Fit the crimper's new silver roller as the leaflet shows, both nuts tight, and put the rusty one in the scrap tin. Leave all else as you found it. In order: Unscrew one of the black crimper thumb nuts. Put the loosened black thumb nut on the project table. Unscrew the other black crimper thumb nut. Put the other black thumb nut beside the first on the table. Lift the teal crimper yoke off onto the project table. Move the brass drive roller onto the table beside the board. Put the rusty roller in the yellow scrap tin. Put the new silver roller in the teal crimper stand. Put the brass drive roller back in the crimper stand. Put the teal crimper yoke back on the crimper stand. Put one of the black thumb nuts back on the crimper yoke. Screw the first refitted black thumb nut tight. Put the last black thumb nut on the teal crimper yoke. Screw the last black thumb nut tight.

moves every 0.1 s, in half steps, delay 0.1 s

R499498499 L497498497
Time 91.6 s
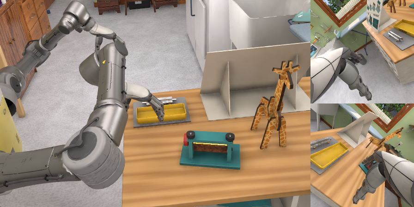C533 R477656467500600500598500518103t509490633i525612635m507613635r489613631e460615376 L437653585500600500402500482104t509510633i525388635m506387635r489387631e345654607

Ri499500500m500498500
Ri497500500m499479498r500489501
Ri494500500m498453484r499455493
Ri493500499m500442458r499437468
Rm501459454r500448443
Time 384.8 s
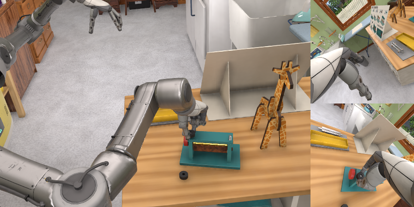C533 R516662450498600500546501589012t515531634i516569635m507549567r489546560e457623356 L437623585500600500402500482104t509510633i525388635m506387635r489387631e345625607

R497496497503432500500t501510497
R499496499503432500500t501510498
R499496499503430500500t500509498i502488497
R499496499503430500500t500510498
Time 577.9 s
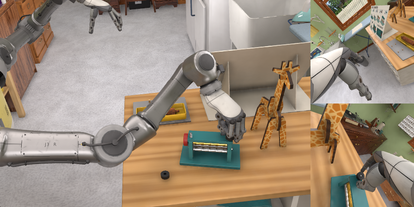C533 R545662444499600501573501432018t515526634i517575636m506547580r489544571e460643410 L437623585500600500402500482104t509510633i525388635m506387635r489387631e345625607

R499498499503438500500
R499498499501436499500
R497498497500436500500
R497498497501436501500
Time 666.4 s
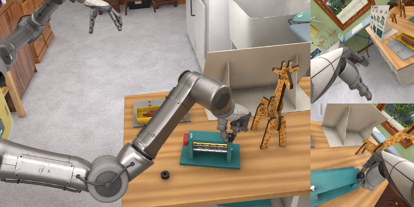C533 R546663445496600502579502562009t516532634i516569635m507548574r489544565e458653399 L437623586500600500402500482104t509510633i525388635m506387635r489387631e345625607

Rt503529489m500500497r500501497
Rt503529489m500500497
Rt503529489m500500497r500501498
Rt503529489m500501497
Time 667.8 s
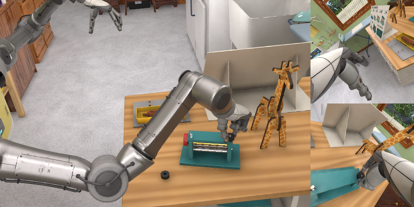C533 R546663445496600502579502562010t516532634i516569635m507549568r489546560e458653399 L437623585500600500402500482104t509510633i525388635m506387635r489387631e345625607

R497498497500518500500t503529489
R497498497500522500500t503529489
R497498497500524500500t503529489
R497498497499524499500t503529489
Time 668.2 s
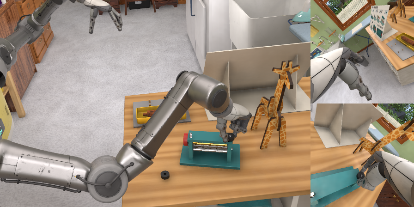C533 R546663445496600502587502550010t516532634i517569635m507549568r489546560e457655400 L437623585500600500402500482104t509510633i525388635m506387635r489387631e345625607

R499498499499522499500t503529489
R499498499500516500500t503529489
R497498497500500500500t503529489
Rt503530489
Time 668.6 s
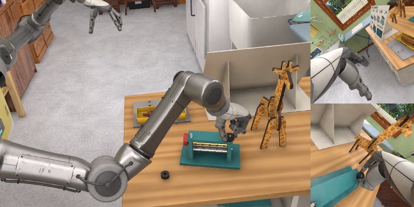C533 R546663445497600502590502543010t516532634i518569635m507549568r489546560e456656401 L437623585500600500402500482104t509510633i525388635m506387635r489387631e345625607

Rt503529489
Rt504529489
Rt504529489i504471488
Rt503527490i503474490
Rt501512497i501488497
Rt500499500i501500500
Ri501500500
Ri500501500
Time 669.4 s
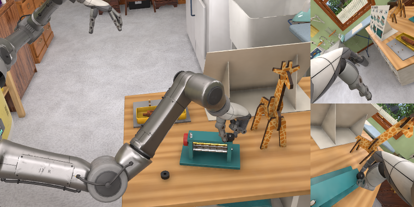C533 R546663444497600502590502543013t515530634i518571636m507549568r489546560e456656401 L437623585500600500402500482104t509510633i525388635m506387635r489387631e345625607

Rt500500499
Rt500499500i500501500
Rt499494500i500505500m500499502r500499502
Rt499491500i500510499m500499506r500498505
Rt498489500i499512499m500498508r500497507
R499498499i499508500m499499508r500498507
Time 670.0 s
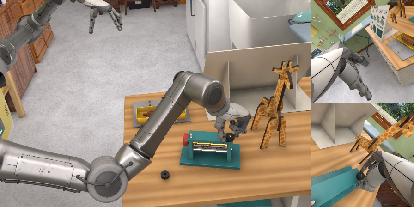C533 R546663444497600502590502543024t514523634i517579635m507547572r489545564e456656401 L437623585500600500402500482104t509510633i525388635m506387635r489387631e345625607

Ri499503500m499500506r500499506
hold
Rm500500502
Rm500500501
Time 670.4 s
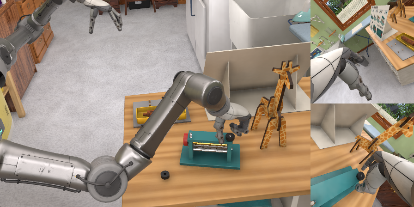C533 R546663445497600502590502543032t513517634i516584635m507547580r489543571e456656401 L437623585500600500402500482104t509510633i525388635m506387635r489387631e345625607

Rm500500501
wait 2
R499488499t500502500i500498500
R499476499
R497464497t500506500i500494500m500500498r500501499
R493456496t500502500i500498500m500501500r500500501
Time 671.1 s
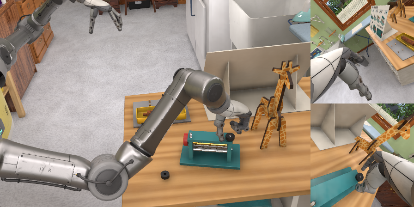C533 R546659445497600502590502543028t513519634i516581635m507547580r489543571e457653401 L437623585500600500402500482104t509510633i525388635m506387635r489387631e345625607

R487454493500496500500t500502500i500498500m500500501r500500501
R477460489500492500500t500499500i500501500
R463474486501484499500
R449488483501476499500
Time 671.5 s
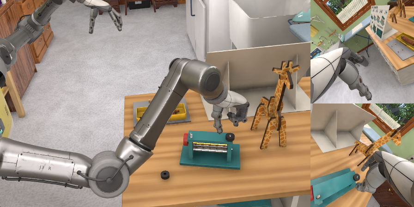C533 R541651443498600502587501549027t514521634i516581635m507547580r489543571e458652399 L437623585500600500402500482104t509510633i525388635m506387635r489387631e345625607

R441500480500472500500
R436502479500470500500
R435506480500470500500
R436506482500470500500e486526460
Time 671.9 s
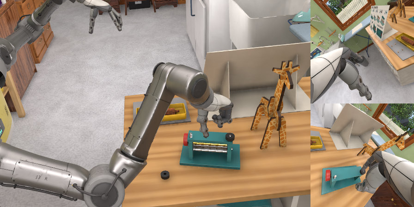C533 R529652439499600501575500566027t514520634i516581635m507547581r489543571e454660393 L437623585500600500402500482104t509510633i525388635m506387635r489387631e345625607

R436506482500472500500e489514438
R438504480499472501500e489504424
R435502480500470500500e489496421
R435502480501470501500e489490418
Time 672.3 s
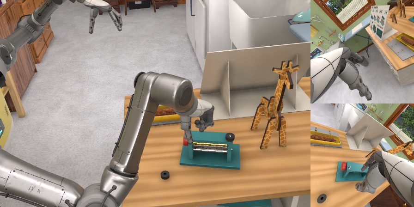C533 R516653436501600500560500580027t514520634i516581635m507547581r489543571e451662378 L437623585500600500402500482104t509510633i525388635m506387635r489387631e345625607

R436504482501470501500e484488417
R436508482501470501500e483486421
R443520483501476501500e477500441
R453530482501480501500
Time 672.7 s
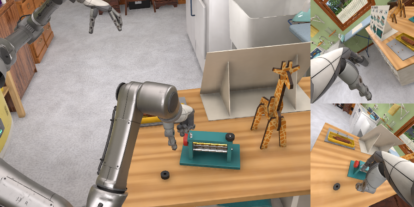C533 R503655433501600500543500590027t514520634i516581635m507547581r489543571e447661362 L437623585500600500402500482104t509510633i525388635m506387635r489387631e345625607

R462542487501484504500
R469554492501488504500
R477558494501490501500
R483560494
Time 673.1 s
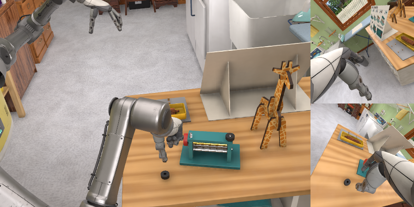C533 R497665431500600500534500594027t514520634i516581635m507547581r489543571e441668358 L437623585500600500402500482104t509510633i525388635m506387635r489387631e345625607

R487562496500496500500
R490564499
R493556499
R494546500e480528506
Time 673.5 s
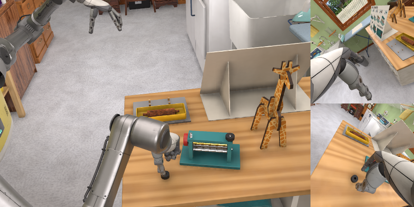C533 R495679431500600500533500595027t514520634i516581635m507547581r489543571e435674357 L437623585500600500402500482104t509510633i525388635m506387635r489387631e345625607

R497532500
R496522501
R497510500
hold
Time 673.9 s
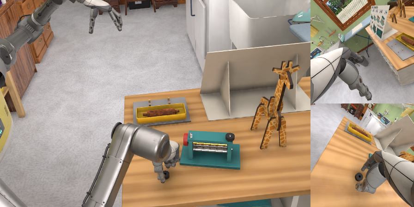C533 R494684432500600500533500594027t514520634i516581635m507547581r489543571e432678357 L437623585500600500402500482104t509510633i525388635m506387635r489387631e345625607

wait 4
R500500500
hold
hold
hold
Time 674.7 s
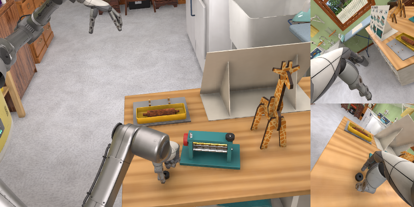C533 R495684432500600500533500594027t514520634i516581635m507547581r489543571e432678357 L437623585500600500402500482104t509510633i525388635m506387635r489387631e345625607

R497504497t501503500i500498500
R496508496t501504500i500496500
R497508497
Rt500503500m500500499r500500499
Rt500500501i499500500r500501500
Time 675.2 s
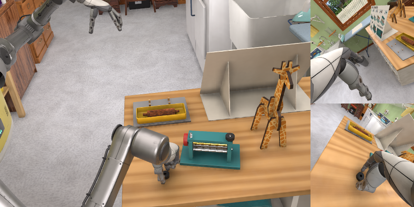C533 R494686432500600500533500594022t514524634i517578635m507547581r489543571e431678357 L437623585500600500402500482104t509510633i525388635m506387635r489387631e345625607

R497498497t500501500i500499500r500501500
Rt500506499i500494499m500500499r500500499
Rt500502499i500501500m500500501r500499500
Rt500501500i500501500
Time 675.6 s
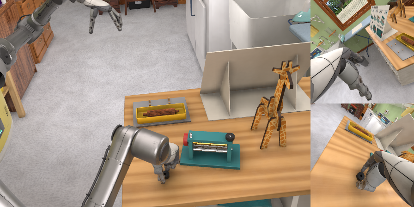C533 R494686431500600500533500594016t515528634i517575635m507547579r489544571e431678357 L437623585500600500402500482104t509510633i525388635m506387635r489387631e345625607

Rt501502501i500498501r500500501
Ri500497500
Rt501504500i500496500
Rt501505500i500495500
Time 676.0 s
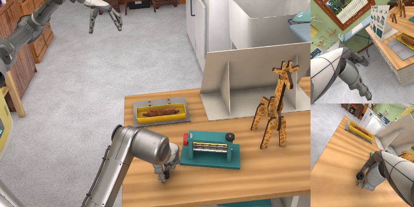C533 R494686431500600500533500594014t515530635i517574635m507547580r489543572e431678357 L437623585500600500402500482104t509510633i525388635m506387635r489387631e345625607

Rt501505500
Rt500499500i500498500
Rt500504499i500496499m500500499r500500499
Rt501508497i501492497m500500497r500500497
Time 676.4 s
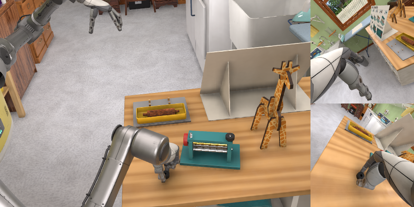C533 R494686432500600500533500594012t515531635i517572636m507547580r489543571e431678357 L437623585500600500402500482104t509510633i525388635m506387635r489387631e345625607

Rt501513496i501489497m500500496
Rt501512497r500500497
R499498499t501511497m500500497r500500497
Rt500510497m500500497r500500497
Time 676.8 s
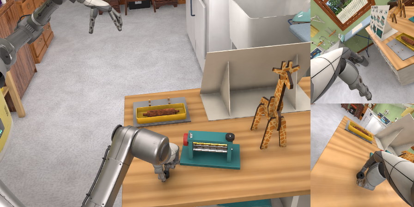C533 R494686432500600500533500594010t516533634i516571635m507547576r489544567e431678357 L437623585500600500402500482104t509510633i525388635m506387635r489387631e345625607

Rt500510497m500500497r500500497
Rt500510497m500500497r500501497
Rt500510497m500500497r500501497
Rt500510497m500500497r500501497
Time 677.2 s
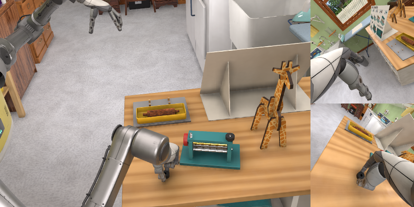C533 R494686432500600500533500594010t516533634i516571635m507547572r489544563e431678357 L437623585500600500402500482104t509510633i525388635m506387635r489387631e345625607

Rt500510497m500500497
Rt500510497m500501497r500501498
Rt500510497
R499490499t500510497m500501499r500501499
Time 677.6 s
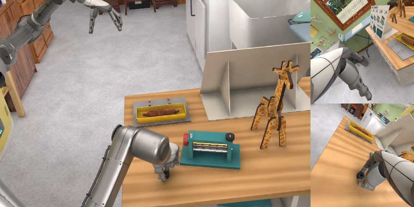C533 R494686432500600500533500594010t516533634i516571635m507548568r489545561e431678357 L437623585500600500402500482104t509510633i525388635m506387635r489387631e345625607

R499480499t500510498m500501499r500501499
R497470497t500510498
R496464496t500510498
R497450497t500511497
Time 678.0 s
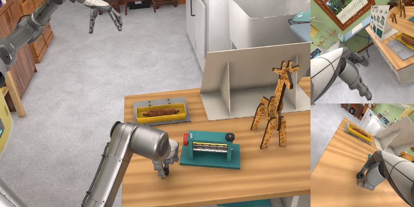C533 R494680431500600500533500594011t516532634i516571635m507549567r489546560e433676357 L437623585500600500402500482104t509510633i525388635m506387635r489387631e345625607

R496438499t500511497
R499434499t500511497
R499438499t500510497
R500438500t500510497e530470513
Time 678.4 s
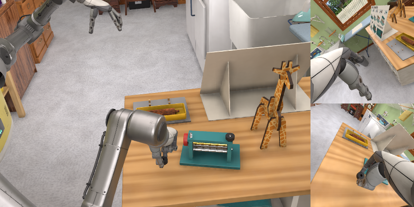C533 R494668432500600500533500594011t516533634i516571635m507549567r489546560e439669357 L437623585500600500402500482104t509510633i525388635m506387635r489387631e345625607

R500438503t500510497e530468513
R503444506t500510497e530456501
R511452508t500510497e528448492
R520464514t500510497e528454503
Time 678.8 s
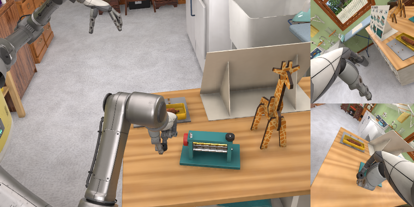C533 R495656433500600500533500594011t516533634i516571635m507549567r489546560e445660357 L437623585500600500402500482104t509510633i525388635m506387635r489387631e345625607

R530474521t499510497
R538484530t499510497
R542490534t499510497
R547492538t499510497
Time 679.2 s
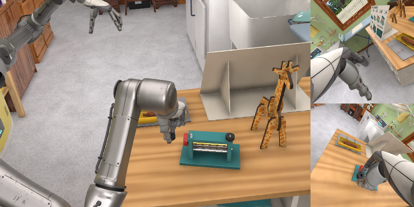C533 R503652439500600500533500595011t516533634i516571635m507549567r489546560e451654363 L437623585500600500402500482104t509510633i525388635m506387635r489387631e345625607

R551492540t499510498
R547494541t499510498
R538500535t499510498
R527508527t499511497
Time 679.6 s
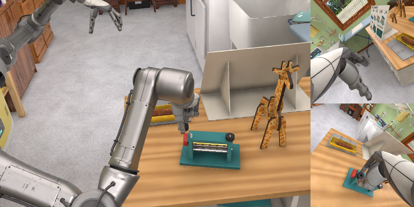C533 R513652448499600500532500595011t516532634i516571635m507549567r489546560e456650372 L437623585500600500402500482104t509510633i525388635m506387635r489387631e345625607

R518514516t499511497
R508518506t499511497
R503518500t499510497
R500512497t499510497
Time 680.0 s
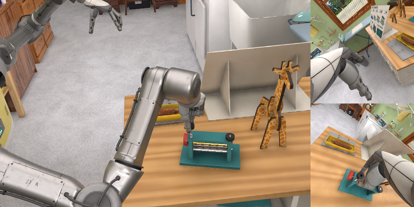C533 R516655450500600500533500595011t516532634i516571635m507549567r489546560e456651375 L437623585500600500402500482104t509510633i525388635m506387635r489387631e345625607

Rt499510497
Rt499510497
Rt499510497
Rt499510497i502489497
Rt498510497
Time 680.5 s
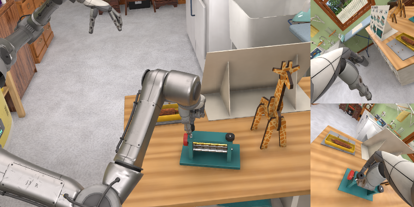C533 R516656450500600500533500595011t516532634i516571635m507549567r489546560e456651374 L437623585500600500402500482104t509510633i525388635m506387635r489387631e345625607

Rt499510497
Rt498511497
Rt498511497i501490497
R497500497t498511497
R497504494t498511497
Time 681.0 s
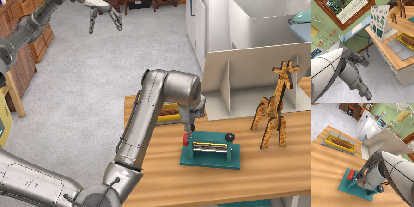C533 R516656450500600500533500594011t516532634i517570635m507549567r489546560e456651374 L437623585500600500402500482104t509510633i525388635m506387635r489387631e345625607

R497506494t498511498
R497506494t498511498
R497506497t498511497
R497506497t498511497
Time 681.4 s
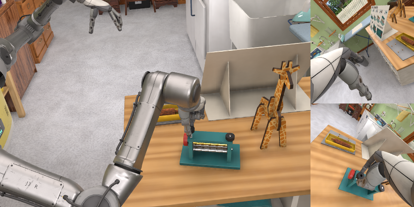C533 R516658450500600500533500594011t515532634i517570635m507549567r489546560e455652374 L437623585500600500402500482104t509510633i525388635m506387635r489387631e345625607

R497504497t498511497
R497502497t498511497
R497502497t498511497
R497506497t498511497
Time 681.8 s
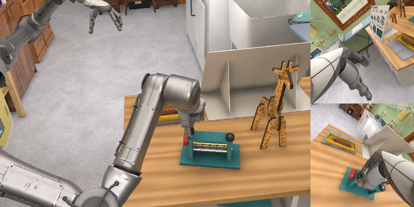C533 R516659450500600500533500594011t515532634i517570635m507549567r489546560e455653373 L437623585500600500402500482104t509510633i525388635m506387635r489387631e345625607

R499506496t498511497
R499498499t498511497
R500498497t498511497
Rt498511497
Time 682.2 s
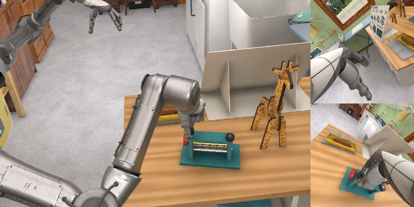C533 R516659450500600500533500594011t516532634i516570635m507549567r489546560e455653374 L437623585500600500402500482104t509510633i525388635m506387635r489387631e345625607

Rt498511497
Rt498511497
Rt498511497
Rt498511497
Rt498511497
R500498500t498511497i502490498
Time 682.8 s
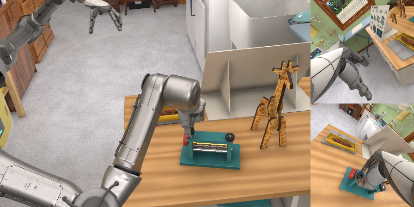C533 R516659449500600500533500594011t516532634i516570635m507549567r489546560e455653373 L437623585500600500402500482104t509510633i525388635m506387635r489387631e345625607

Rt498511497
Rt498511497
Rt498511497
Rt498511497
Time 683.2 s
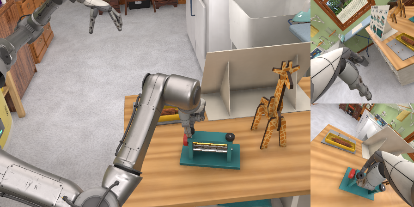C533 R516659450500600500533500594011t516532634i517571635m507549567r489546560e455653374 L437623585500600500402500482104t509510633i525388635m506387635r489387631e345625607

Rt498511497
Rt498511497
Rt498511497
R497498500t498511497
Rt498511497
Rt498511497
Rt498511497
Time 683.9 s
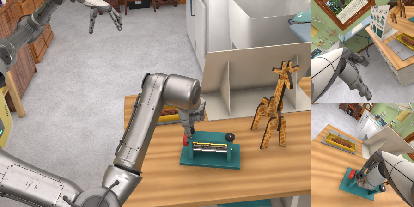C533 R516659450500600500533500594011t516532634i517571635m507549567r489546560e455653374 L437623585500600500402500482104t509510633i525388635m506387635r489387631e345625607

Rt498511497
Rt498511497
Rt498511497
Rt498511497
Rt498511497
Rt498511497
R499502499t498511497
Rt498511497
R499504499t498511497
R500504497t498511497
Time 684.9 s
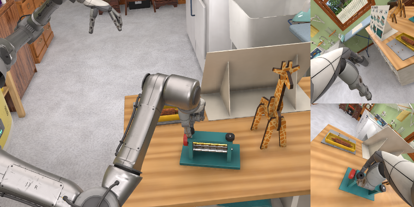C533 R516659450500600500533500594011t516532634i517571635m507549567r489546560e455653374 L437623585500600500402500482104t509510633i525388635m506387635r489387631e345625607

R499502496t498511497
R497502497t498511497
R497502497t498511497
R497504497t498511497
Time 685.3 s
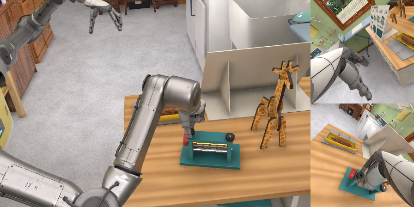C533 R516660450500600500533500594011t516532634i517571635m507549567r489546560e455653374 L437623585500600500402500482104t509510633i525388635m506387635r489387631e345625607

R497504497t498511497
R497504497t498511497
R497502497t499511497
R497502497t498511497
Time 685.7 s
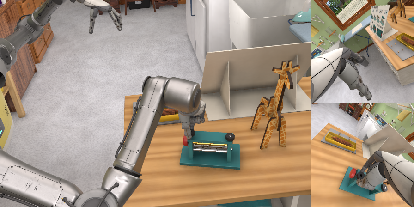C533 R516661450500600500533500594011t516533634i517571635m507549567r489546560e455654374 L437623585500600500402500482104t509510633i525388635m506387635r489387631e345625607

R497502497t498510497
R496502499t498510497
Rt498510497
Rt498510497
Rt498510497
Rt498510497
Rt498510497
Rt498510497
Rt498510497
Rt498510497
Rt501512497i501489497
Rt501512497i501488497
Rt501512497
Rt501512497
Rt501512497
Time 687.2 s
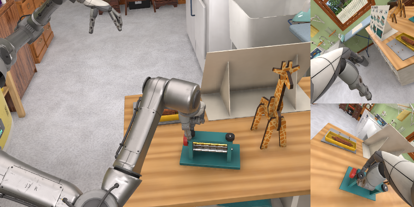C533 R516662450500600500533499594010t516533634i516571635m507549567r489546560e454654374 L437623585500600500402500482104t509510633i525388635m506387635r489387631e345625607

Rt501512497
Rt501512497
Rt501512497
Rt501512497
Rt501512497
Rt501512497
Rt501512497
Rt501512497
Rt501512497
Rt501512497
R497500497500504500500t501512497
R497500497500514500500t501512497
R496502499500526500500t501512497
R496502499500532500500t501512497
R496500499500532500500t501512497
